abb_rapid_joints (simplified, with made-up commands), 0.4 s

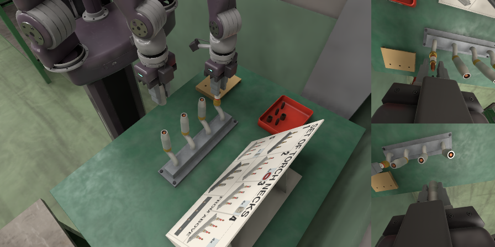R joints -20 1 33 113 0 32 20, 339 -86 1101, 0 0 -100, 0 -100 0, 25. L joints -15 29 17 110 1 24 14, 404 96 1030, -1 0 -100, -1 -100 0, 24. Torso joints 842. Base. Camera 714 -365 1581, -43 42 -80, 74 67 -5
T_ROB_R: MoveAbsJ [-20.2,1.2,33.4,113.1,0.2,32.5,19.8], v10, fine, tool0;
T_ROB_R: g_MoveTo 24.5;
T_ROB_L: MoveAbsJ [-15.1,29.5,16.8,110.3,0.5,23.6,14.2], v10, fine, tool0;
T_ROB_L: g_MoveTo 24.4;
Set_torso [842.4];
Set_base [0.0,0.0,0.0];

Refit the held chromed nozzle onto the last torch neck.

T_ROB_R: MoveAbsJ [-20.8,1.4,33.2,112.7,0.2,32.7,20.4], v10, fine, tool0;
T_ROB_R: g_MoveTo 13.5;
T_ROB_L: MoveAbsJ [-14.9,26.6,15.5,111.3,0.5,26.8,14.1], v50, fine, tool0;
Set_base [0.0,-0.1,0.0];
